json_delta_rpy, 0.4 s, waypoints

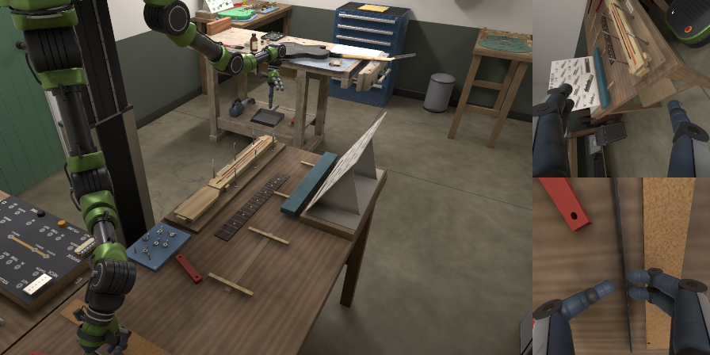R 487 -577 893, 0 -2 -100, 2 100 -2, 17, tips 0 -17 129, 12 17 131, -12 17 131. L 262 714 1049, 47 -71 -52, -47 30 -83, 126, tips 0 75 145, 12 -74 147, -12 -74 147. Base. Camera 1050 -846 1787, -38 73 -57, 88 48 2

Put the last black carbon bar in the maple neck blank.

{"right": {"position": {"x": 1.2, "y": 1.8, "z": -6.3}, "grip": 0.14, "thumb": {"thumb_x": 0.0, "thumb_y": 0.2, "thumb_z": -0.1}, "index": {"index_x": 0.0, "index_y": 0.1, "index_z": -0.1}, "middle": {"middle_x": 0.0, "middle_y": 0.1, "middle_z": -0.1}}, "left": {"position": {"x": 0.0, "y": -0.1, "z": 0.1}}, "base": {"forward": 0.1, "left": 0.2, "turn_left": 0.0}}
